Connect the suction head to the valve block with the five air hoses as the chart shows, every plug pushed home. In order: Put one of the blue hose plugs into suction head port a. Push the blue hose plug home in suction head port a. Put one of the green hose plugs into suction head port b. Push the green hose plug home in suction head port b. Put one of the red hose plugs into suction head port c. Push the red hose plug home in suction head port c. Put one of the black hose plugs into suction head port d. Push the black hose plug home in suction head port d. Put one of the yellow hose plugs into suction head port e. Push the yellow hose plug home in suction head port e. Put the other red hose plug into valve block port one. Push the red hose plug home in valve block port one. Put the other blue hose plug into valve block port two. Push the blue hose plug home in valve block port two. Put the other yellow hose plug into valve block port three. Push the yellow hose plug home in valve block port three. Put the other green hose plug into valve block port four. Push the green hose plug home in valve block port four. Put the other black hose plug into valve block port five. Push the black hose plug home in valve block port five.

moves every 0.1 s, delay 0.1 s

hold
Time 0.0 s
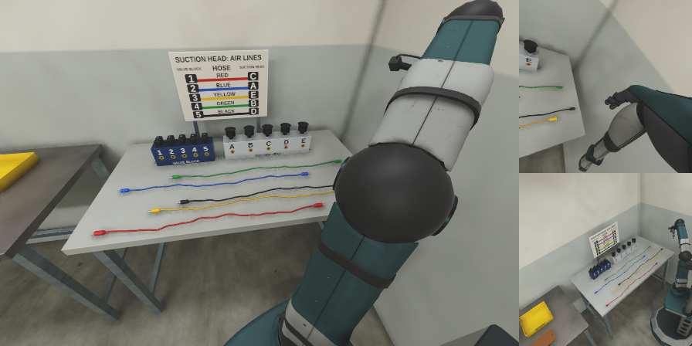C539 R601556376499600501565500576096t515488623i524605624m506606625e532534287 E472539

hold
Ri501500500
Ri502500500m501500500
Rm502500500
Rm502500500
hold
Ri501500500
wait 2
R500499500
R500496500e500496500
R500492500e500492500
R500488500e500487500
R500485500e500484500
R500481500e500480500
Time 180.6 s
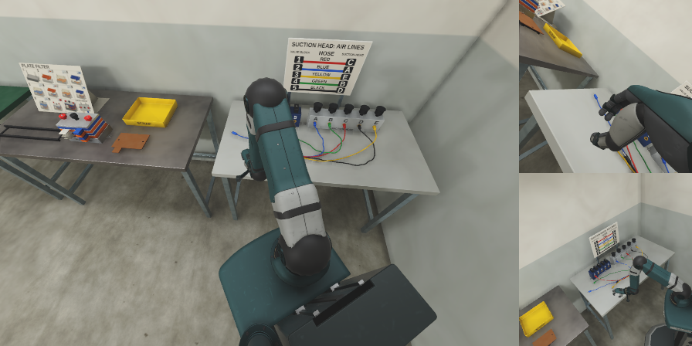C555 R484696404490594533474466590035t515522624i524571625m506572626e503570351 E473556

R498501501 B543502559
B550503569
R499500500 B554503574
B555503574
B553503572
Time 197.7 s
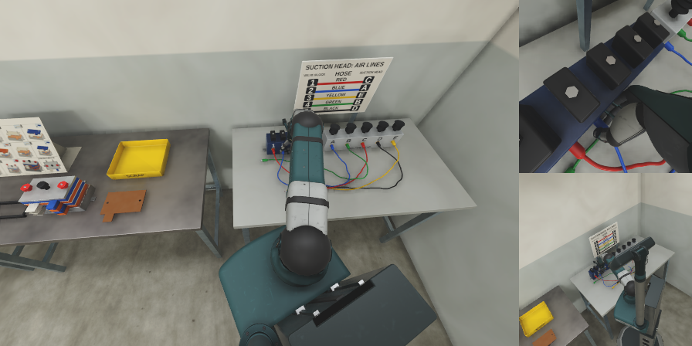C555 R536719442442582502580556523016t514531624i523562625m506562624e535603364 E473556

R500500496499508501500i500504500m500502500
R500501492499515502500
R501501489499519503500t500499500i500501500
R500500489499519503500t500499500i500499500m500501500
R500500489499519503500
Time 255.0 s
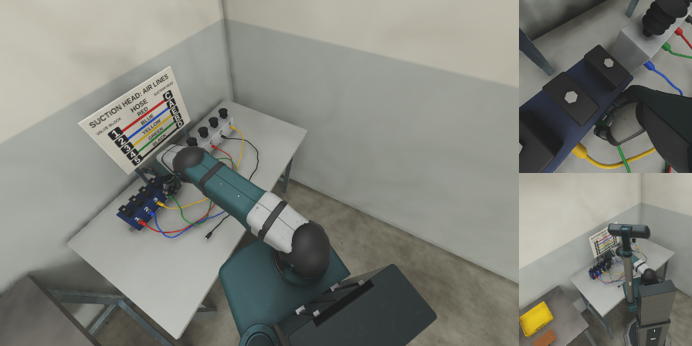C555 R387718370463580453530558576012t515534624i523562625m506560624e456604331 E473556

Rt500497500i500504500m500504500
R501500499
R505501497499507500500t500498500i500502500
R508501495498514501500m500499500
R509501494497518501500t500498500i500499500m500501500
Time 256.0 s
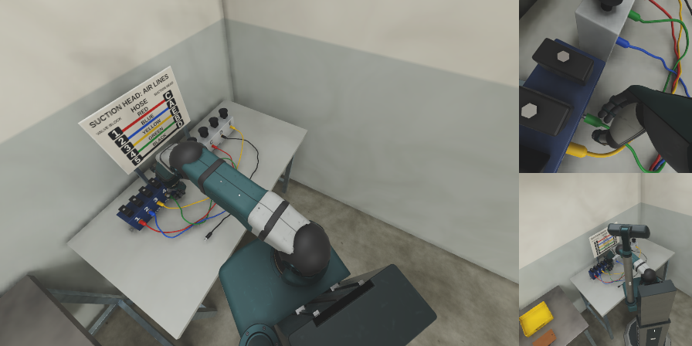C555 R392719366446578467555562556024t515527624i524566625m506566625e456597329 E473556

R506501496497519500500
R505500497498517500500
R503500498499511500500
hold
hold
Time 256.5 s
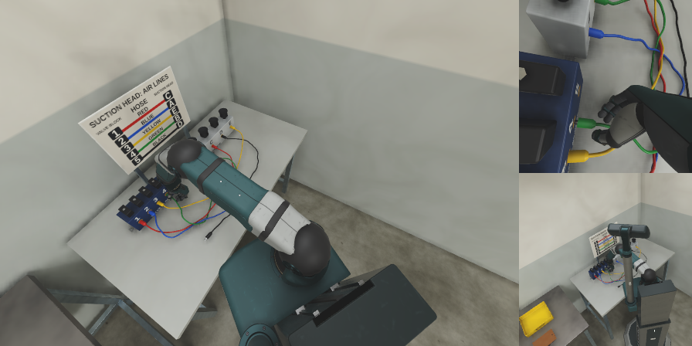C555 R394719365439576480567564537024t515527625i524566625m507566625e456595328 E473556

hold
R499500499t500506500i500495500m500495500
R498500499
Rt500506500i500495500m500495500
Rt500505500i500495500m500494500
R500500500t500505500i500495500m500495500
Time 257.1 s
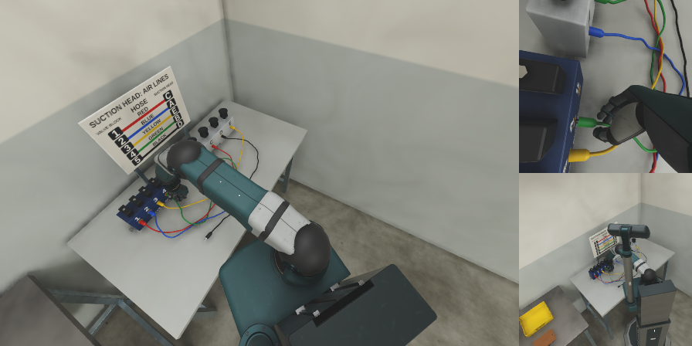C555 R394719365439576479567564537014t515533625i524561625m507561625e456595328 E473556

Rt500505500i500495500m500494500
Rt500505500i500494500m500494500
Rt500506500i500494500m500493499
R500500500t500507500i500494500m500492499
Rt500504499i500493499m499497498
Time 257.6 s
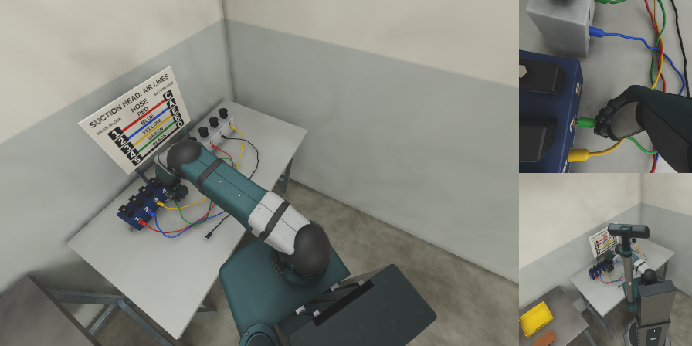C555 R394720365439576479567564537003t515537626i524554626m507556627e456595328 E473556

Rt501514495i498493497m499492496
Rt503533485i495485493m498483490
R498500501t506547473i493479489m497476486
R497499501t507551468i493477487m498475484
R494499503t507548469
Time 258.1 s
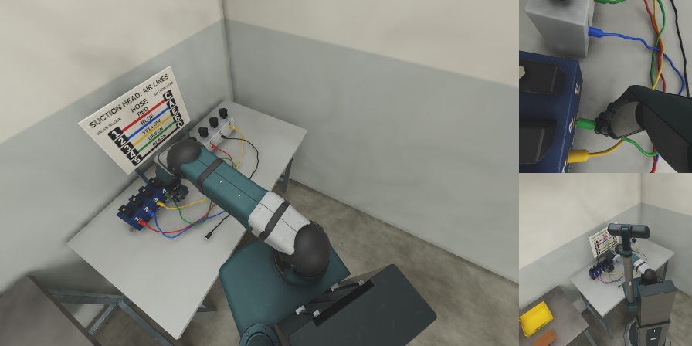C555 R394720365439576479567564537000t515540625i523549625m505551625e456595328 E473556

R492499505
R489499506m498480486
R487498508
R486497509t506545470
R486496510
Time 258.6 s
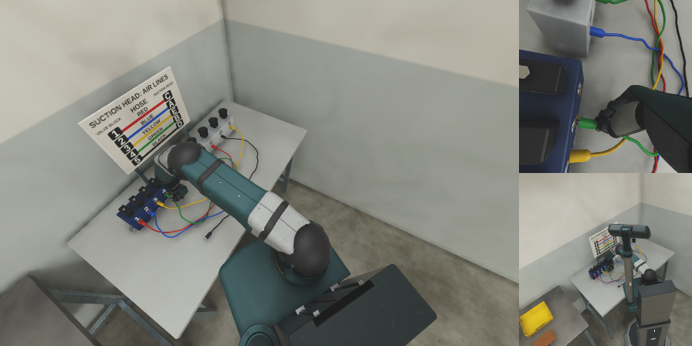C555 R392720366440577479568563537000t516543624i524551626m506549624e455597329 E473556

R486496509
R487496509
R489496507
R489495507
R488497506
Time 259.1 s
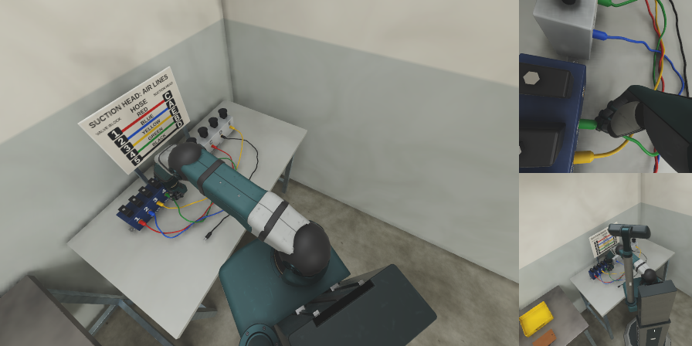C555 R392719367440577478568563537000t516543624i524551626m506549624e455598329 E473556

R488499505
R491499502
R495499501
R496498501
hold
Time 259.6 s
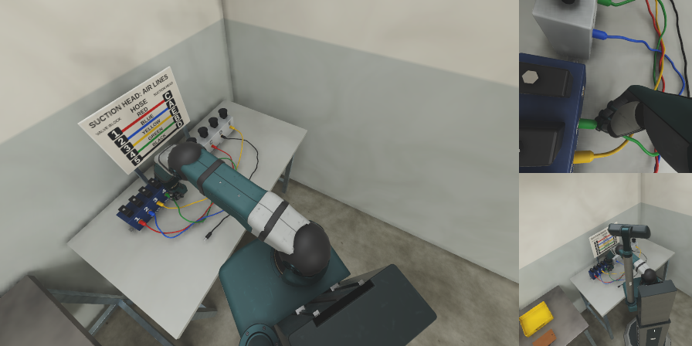C555 R392719367439577479568564537000t516543624i524551626m506549624e455597329 E473556

hold
hold
Rt505539475i494479489m498483489
R496499501t502517491i498495496m500497496
R496499500t499490499i501512499m500515500
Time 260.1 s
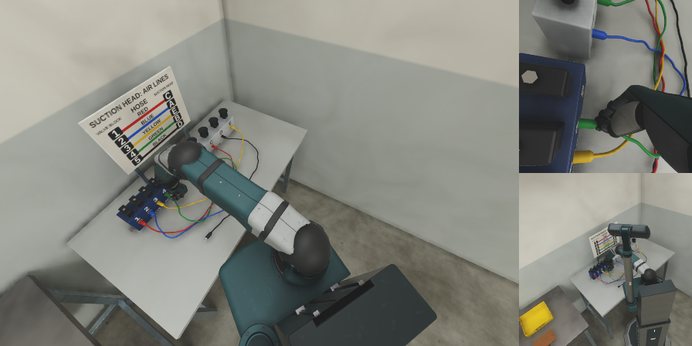C555 R392719367439577479568564537000t516543624i524551626m506550624e456597328 E473556

R497499500t498478501i500514500m500520501
R499499501t499474502i501518500m500521502
R504498501t500481501i499513500m500513501
R514492499501497500500t500494500i499506500m500503500
R523486497502494501500t500501500i499501500m500498500
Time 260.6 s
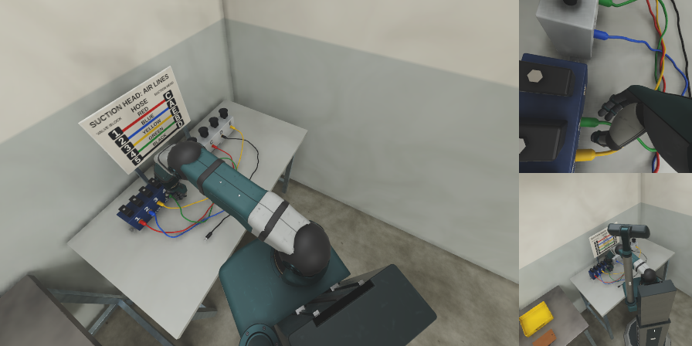C555 R392719367439576479567564537036t515521624i525571625m506573625e456596328 E473556

R527481496504489502500i500499500
R526481495505484502500
R522484493506481502500
R518487492506481502500
R516489491506481502500
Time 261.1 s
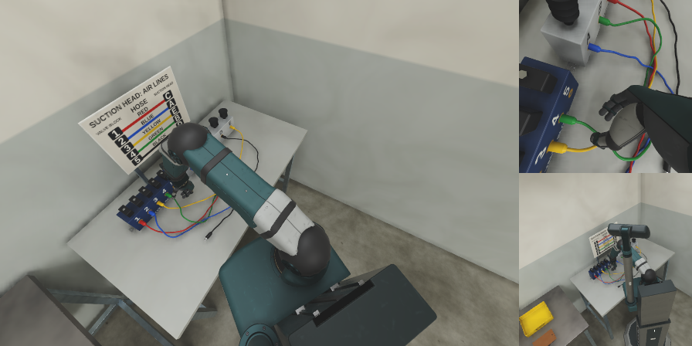C555 R404710364442576472555563555035t515522624i524572625m506571625e462581329 E473556

R516490491507482502500
R516491491507482502500
R515493490508482502500
R514496489508482502500
R513497488509483502500
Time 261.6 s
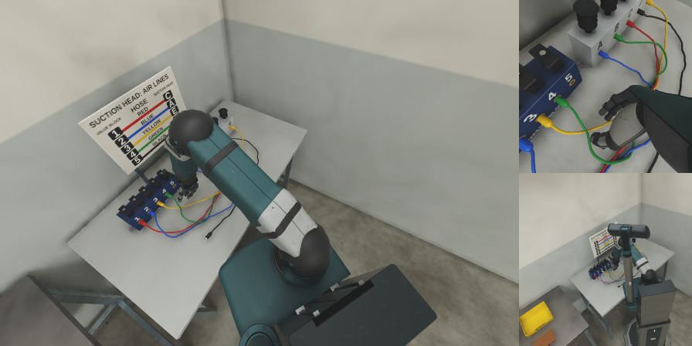C555 R413706359450578464531556577034t515522624i524572625m506571625e466572327 E473556

R513498487510483503500
R512500487510484503500
R512501486510484503500
R512501486511484502500
R512501486511484502500
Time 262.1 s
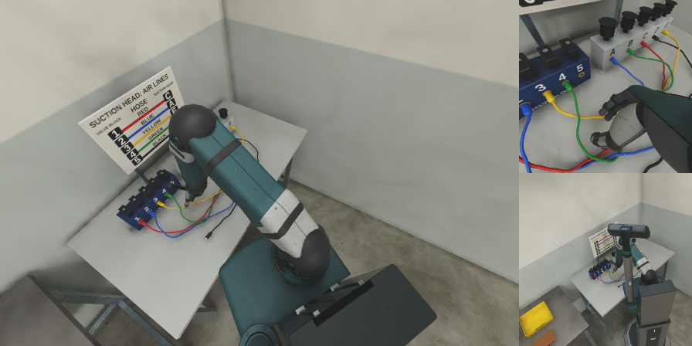C555 R420705353457583464503541591034t515522624i524572625m506571625e468568326 E473556

R512501486512485502500
R511501486512485502500
R511501485512485501500
R511501485513485501500
R512501485513485501500
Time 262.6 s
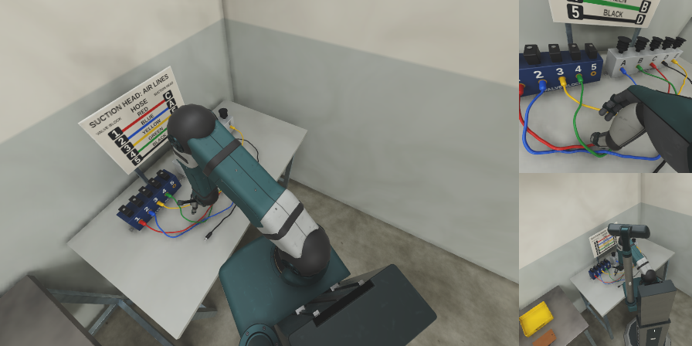C555 R426706346464589471476521595034t515522624i524572625m506571625e467568325 E473556

R512502485513486501500
R513503484513486501500
R514504482514486501500
R516506481514486500500
R518508479514486500500
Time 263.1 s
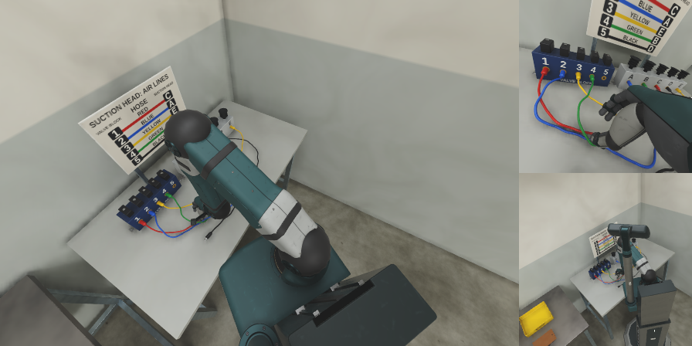C555 R433707339468594485452498588034t515522624i524572625m506571625e465571325 E473556

R520510476514487500500
R522511474514487500500
R523512474513487500500
R519511478511489500500
R514509483509492501500
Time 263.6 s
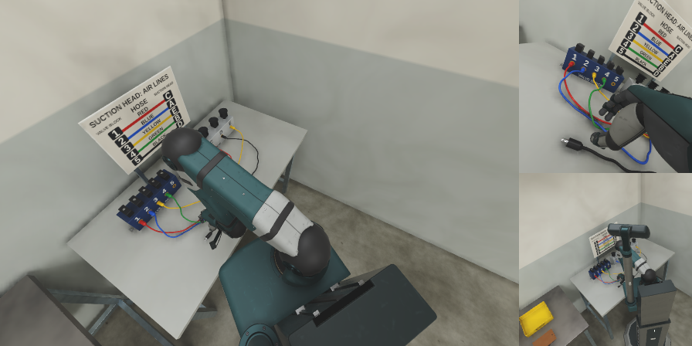C555 R444712328471596501432478570034t515522624i524572625m506571625e458585325 E473556

R508505491
R503502496
R500501499500500500500
hold
R499501500500500499500t500503500i500497500m500497500
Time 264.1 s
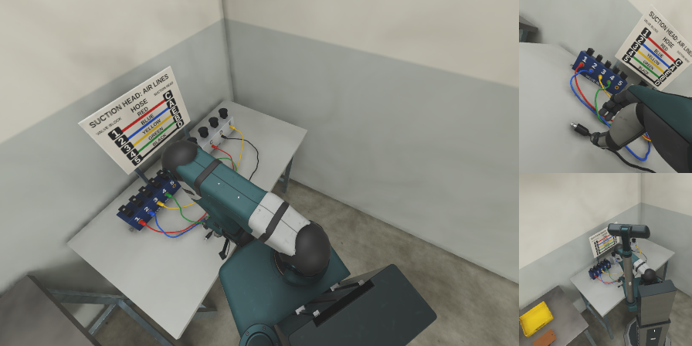C555 R448714323470595507428472563034t515522624i524572625m506571625e455593325 E473556

R496503500498499496500t501509498i500496499m500495498
R492506500496499493500t500503500i500497500m500498500
R489509500493498490500t501512497i499495499m500494498
R486512500492498487500t500497501i500501501m500501501
R486517499492498487500i500501501
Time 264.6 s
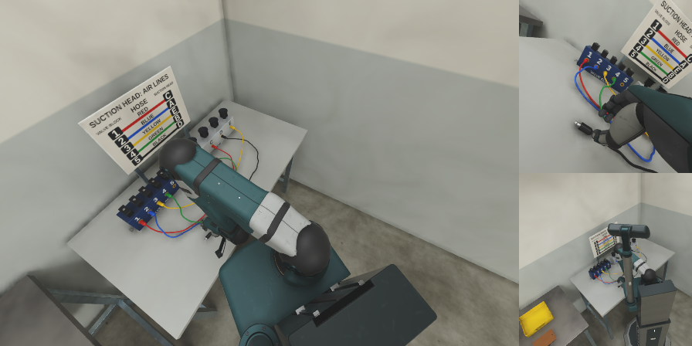C555 R445717323478598501425482563024t516529624i524567625m506567625e455588323 E473556

R488520499494498489500
R493520500496498493500
R497518500
R500515500
R500512500
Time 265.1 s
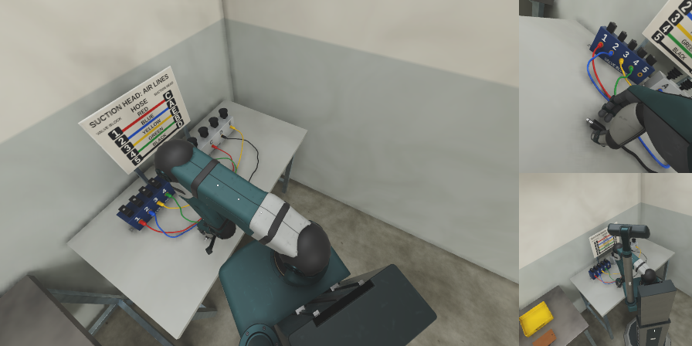C555 R441727322494599492421500562028t516525624i524569626m506568625e454588321 E473556

R501507500
R501505500
Rt499500500
hold
Rt499504500i500495499m500497501
R502502500
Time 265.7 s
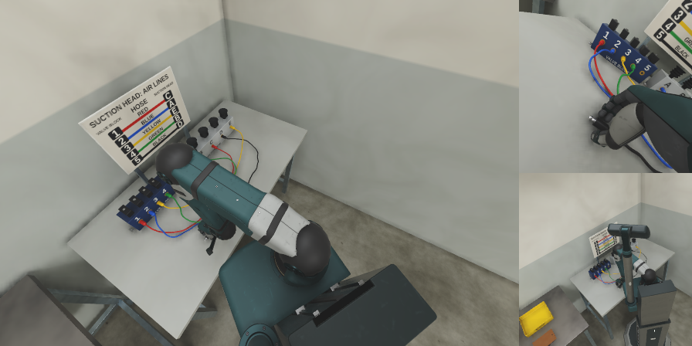C555 R441729323493599492421500562028t516525624i524568626m506568624e453591322 E473556

R502501501500501500500i500496500
R501503501t500508498i500496499m500497499
R501504500t502524491i498488496m499490496
R501504499t504534485i498483494m499485494
R500503499t503524491i498487496m499490497
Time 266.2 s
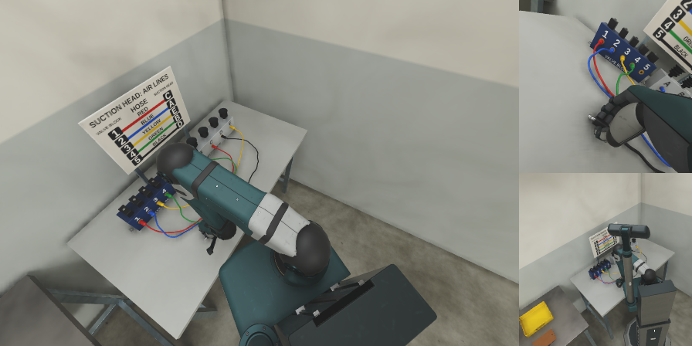C555 R441729323493599492422499562012t515535622i523561624m506562623e453591322 E473556

Rt502515495i499491497m500494498
Rt501510497i499495498m500497499
Ri499494498
Rt502519492i498489496m500492497
Rt503523490i498487495m500490496
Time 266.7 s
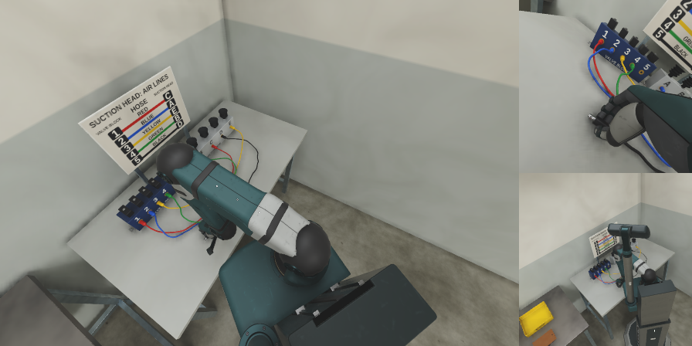C555 R441729323493599492422499562012t515535623i523561625m506562623e453591322 E473556

Rt503524490i498485495m499489496
hold
R500502499
R501500499
R501498499
R500494499
R499483500t502522491i498488495m500490496
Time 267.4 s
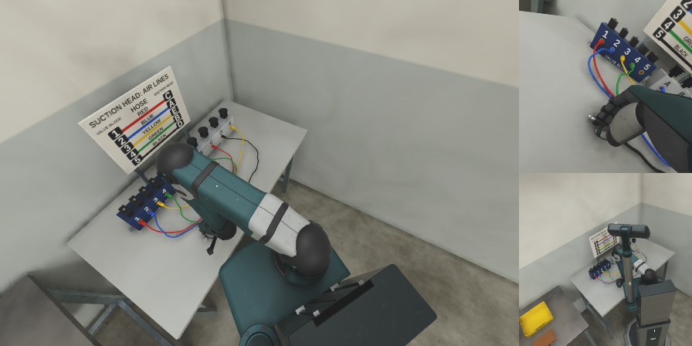C555 R441729323493599492422500562011t515535623i524561625m506562623e453591322 E473556

R498473502498502500500t502516495i498490497m500493498
R492470507495507499500
R486474511491511499500
R482479514489514498500t502516494
R481482515488515498500
